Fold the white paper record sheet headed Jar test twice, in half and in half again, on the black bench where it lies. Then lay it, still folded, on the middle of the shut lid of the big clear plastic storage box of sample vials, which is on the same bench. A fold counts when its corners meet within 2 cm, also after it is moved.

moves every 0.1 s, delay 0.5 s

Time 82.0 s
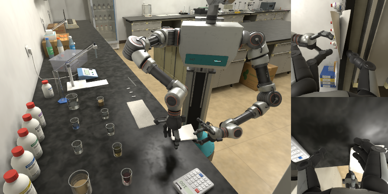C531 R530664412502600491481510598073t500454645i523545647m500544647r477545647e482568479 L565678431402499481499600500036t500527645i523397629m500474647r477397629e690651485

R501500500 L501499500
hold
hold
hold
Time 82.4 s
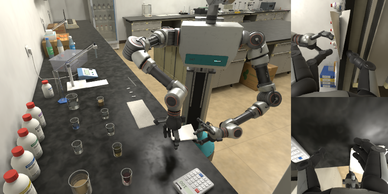C531 R530664412502600490481510598073t500454645i523545647m500544647r477545647e482569479 L565678431402499481499600500036t500527645i523397629m500474647r477397629e690650485

Lt500495500m500505500
hold
Lt500495500m500505500
Lt500495500m500505500
Lt500495500m500505500
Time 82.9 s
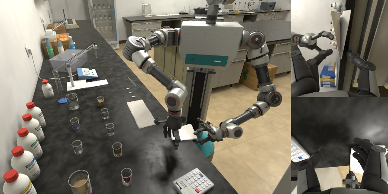C531 R530664412502600490481510598073t500454645i523545647m500544647r477545647e482569479 L565677431402499481499600500036t500527645i523397629m500474647r477397629e690650485

Lt500495500m500505500
Lt500495500m500505500
Lt500495500m500505500
Lt500495500m500505500
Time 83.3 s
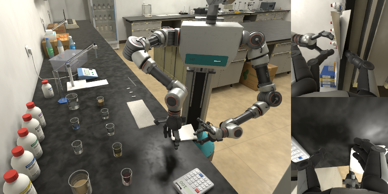C531 R530664412502600490481510598073t500454645i523545647m500544647r477545647e482569479 L565677431402499481499600500027t500523645i523397629m500479647r477397629e690650485

Lt500495500m500505500
Lt500495500m500505500
Lt500495500m500505500
Lt500495500m500506500
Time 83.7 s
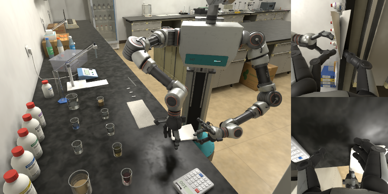C531 R530664412502600490481510598073t500454645i523545647m500544647r477545647e482569479 L565677431402499481499600500014t500517645i523397629m500485647r477397629e690650485

Lt500495500m500506500
Lt500494500m500506500
Lt500494499m500507499
Lt500497499m500504498
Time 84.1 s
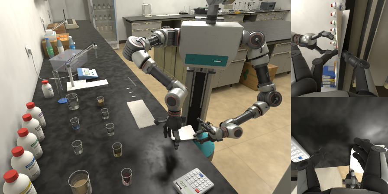C531 R530664412502600490481510598073t500454645i523545647m500544647r477545647e482569479 L565677431402499481499600500005t500512645i523397629m500490647r477397629e690650485

Lt500491496i500501501m500512494r500501501
Lt500487494i500504504m500520491r500504504
Lt500483492i500508506m500525487r500506505
Li500508506r500507506
Li500506505r500506505
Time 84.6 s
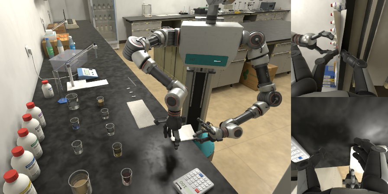C531 R530664412502600490481510598073t500454645i523545647m500544647r477545647e482569479 L565677431402499481499600500000t500510647i523397629m500493649r477397629e690650485

Li500507505r500506505
Lr500507505
Li500507504
R500504500 Li500507504
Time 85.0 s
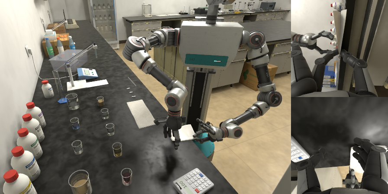C531 R530664412502600490481510598073t500454645i523545647m500544647r477545647e482569479 L565677431402499481499600500000t500510646i523403634m500493648r477402633e690650485

R500511500 Li500507504r500503502
R500517500 Li500507504r500503502
R500517499
R500515499
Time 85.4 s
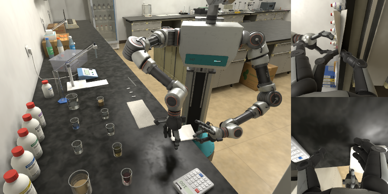C531 R530664412502600490481510598073t500454645i523545647m500544647r477545647e482569479 L565677431402499481499600500000t500510646i523410639m500493648r477409639e690650485

R500512500
R499508500 L500501500500500502500i500501500
L499502500498500508500
R499505500 L499503500497500513500i500501500
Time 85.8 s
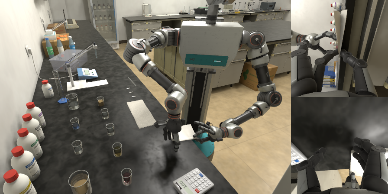C531 R530670412502600491481510598073t500454645i523545647m500544647r477545647e482571479 L565677431402499481499600500000t500510646i523418644m500493648r477412641e690650485

L499503499497500515500i500502501
R500505500 L498502499497500515500
L498502499497500515500
L499502499498500512500
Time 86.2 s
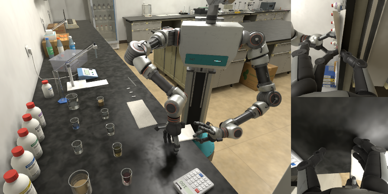C531 R530673412502600491481509598073t500454645i523545647m500544647r477544646e483574478 L565677431402496481496600499000t500510646i523420645m500493648r477413641e690651485

L499501499499500506500
hold
hold
hold
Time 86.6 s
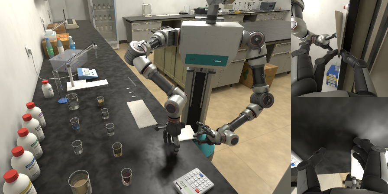C531 R530673412502600491481509598073t500454645i523545646m500544647r477544646e484575478 L565678431406471482471596494000t500509646i523422645m500493648r477413641e678655488

hold
hold
Rr500501501 L499501499
hold
hold
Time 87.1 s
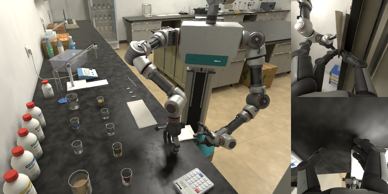C531 R530673412502600491481509598073t500454645i523545646m500544647r477544646e484575478 L565678431408466482466594493000t500509646i523422645m500493648r477413641e675655488

L500501499
hold
Ri500500501
R499504500
R499498500
R500490500
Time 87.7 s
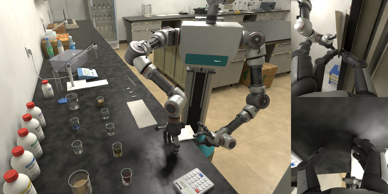C531 R530673412502600491481509598073t500454645i523545646m500544647r477544646e484575478 L564678431408466482466594493000t500509646i523422645m500493648r477413641e675655488

R500480500e495485501
R499472503i500500499e493480505 L500499500500500499500
R494469516r500499499e484476512 L501499500501500494500
R488467529e473474522 L501498500503500488500
R485466536 L501497501503500485500
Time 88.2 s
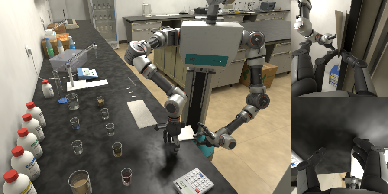C531 R530672412502600491481509598073t500454645i523545647m500544647r477545647e483574478 L564678431408466482466594493000t500509646i523422645m500493648r477413641e675655488

R486469535 L501497501503500485500
R492481521 L501498500503500486500
R497494507 L501498500503500487500
L501500499502500491500
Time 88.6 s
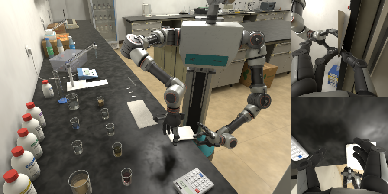C531 R528660417502599490481510598073t500454645i523544647m500544647r477545647e479566481 L565678430406472482473596495000t500509646i523422645m500493648r477413641e677655488

hold
L500500501
hold
hold
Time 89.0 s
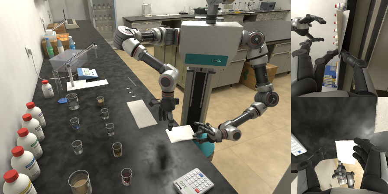C531 R524649429502599490481511598073t500454645i523545646m500544647r477544646e468558492 L565677431402495481495600499000t500509646i523423645m500493648r477413641e687652486

hold
R494486514 Lt500485493m500523489
R488472530500501500500 L500497500m500522489
R487467538500505500500 L499481501t500486494m500521490
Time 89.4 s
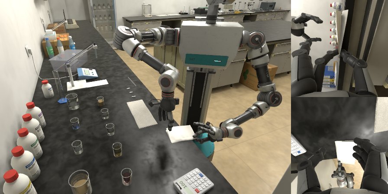C531 R523649428502600490481510598073t500454645i523545646m500544647r477544646e468558492 L565678431402500481500600500000t500509646i523423645m500493648r477413641e690650485

R490469538501510500500e482482530 L500465500500499500500t500487494m500520490
R495476530502514500500e487486523 L504459497500496499500
R500484523502517499500e493490515 L506458494501494499500m500519491
R502488518502518499500 L508459492501491499500
